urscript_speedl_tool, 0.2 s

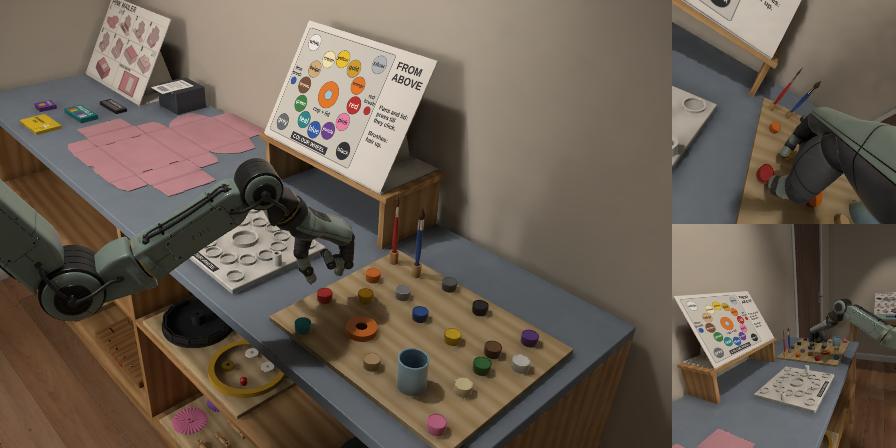R -8 749 1077, 3 100 2, 92 -4 39, 22, tips 19 28 148, 20 84 150, 8 52 90, -13 48 80. Base. Camera 831, 1 51 86, 100 -2 0

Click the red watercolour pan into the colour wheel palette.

speedl(in_tool([0.001, -0.005, 0.092, 0.00, 0.00, 0.00]), a=5)
rq_move(206)
set_thumb([0.000, 0.000, 0.000])
set_index([0.000, 0.000, 0.000])
set_middle([0.000, 0.000, 0.000])
set_ring([0.000, 0.000, 0.000])
set_base([0.000, 0.000, 0.00])
